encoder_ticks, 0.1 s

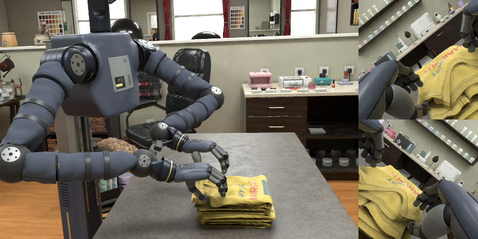R joints 6 53 -35 115 19 -19 31, 503 -179 98, 43 29 -86, 74 43 51, 30, tips 16 24 124, 21 69 126, 4 70 125, -12 70 121, -28 72 109. L joints 59 10 -108 109 -10 -106 110, 465 -32 103, 52 2 -86, -85 -10 -51, 30, tips 15 -24 124, 21 -69 125, 4 -69 125, -12 -69 122, -28 -72 109. Torso joints 755. Base. Camera 834 -1110 543, -40 89 -23, 91 41 -4
2114,2655,1650,3360,2260,1828,2403,30,16,24,124,21,69,126,4,70,125,-12,70,121,-28,72,109,2722,2161,815,3287,1930,841,3301,30,15,-24,124,21,-69,125,4,-69,125,-12,-69,122,-28,-72,109,755,0,0,2048

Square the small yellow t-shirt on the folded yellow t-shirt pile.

2114,2656,1650,3360,2260,1828,2403,22,15,28,124,21,63,126,4,65,125,-12,65,121,-28,67,109,2722,2161,815,3287,1929,841,3301,23,15,-27,124,21,-64,125,4,-64,125,-12,-63,122,-28,-67,109,755,0,0,2048
